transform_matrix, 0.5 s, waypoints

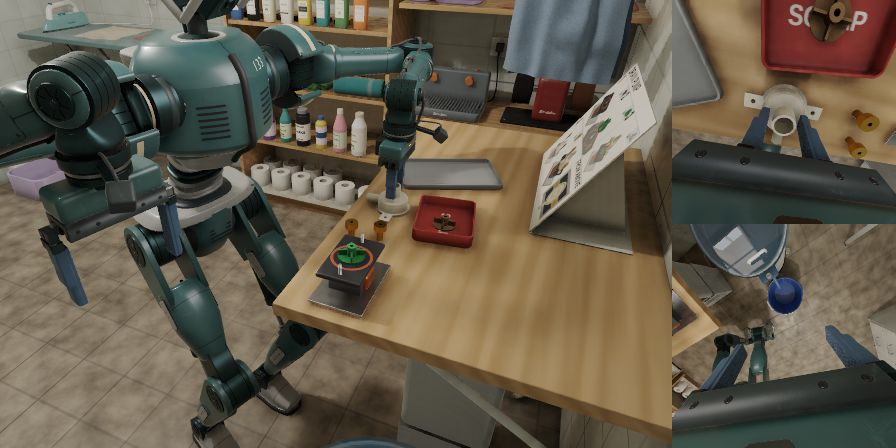R 381 -381 214, 0 0 -100, 0 -100 0, 110. L 344 230 52, -1 -1 -100, 28 -96 1, 40. Base. Camera 857 -560 560, -55 64 -54, 76 65 0
right matrix: 1.000 -0.001 0.000 0.381 -0.001 -1.000 0.000 -0.381 0.000 0.000 -1.000 0.214; gripper: 0.110
left matrix: 0.960 0.279 -0.008 0.344 0.279 -0.960 -0.010 0.230 -0.011 0.007 -1.000 0.052; gripper: 0.040
base: 0.000 0.000 0.000

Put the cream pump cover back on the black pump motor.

left matrix: 0.960 0.279 -0.008 0.344 0.279 -0.960 -0.010 0.230 -0.011 0.008 -1.000 0.053; gripper: 0.019
